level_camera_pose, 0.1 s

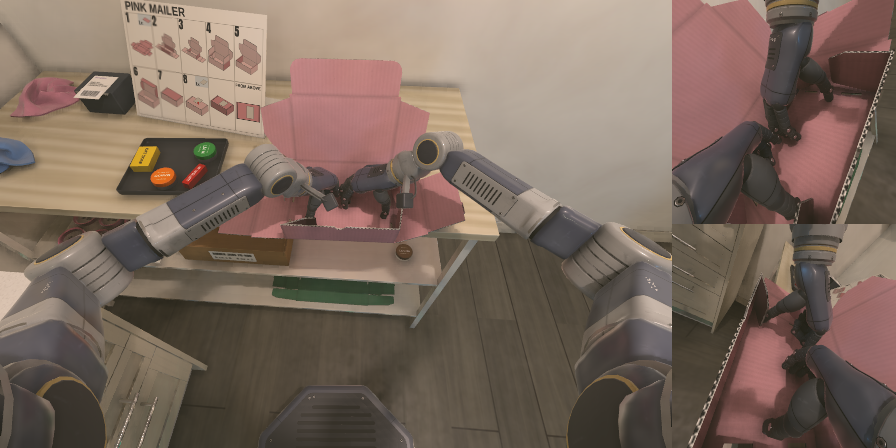R 69 579 445, -1 100 1, -93 -1 36, 77, tips 15 0 124, 21 92 126, 4 92 125, -13 94 121, -28 95 107. L -27 574 444, 1 100 0, -59 1 -81, 68, tips 15 11 123, 14 -101 125, 6 -44 74, -10 -40 66, -22 -39 60. Base. Head 0 55. Camera 595, 0 82 57, 100 0 0
R517645361499600501407499536077t500500500i500500500m500500500r500500500l500500500 L493643361501600500441501419068t500500500i500500500m500500500r500500500l500500500 B500500500 E500500

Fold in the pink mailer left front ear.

R518648361500600500406500535076t500502501i500501500m500501501l500501500 L493644361501600501440501420072t501501500i503493498
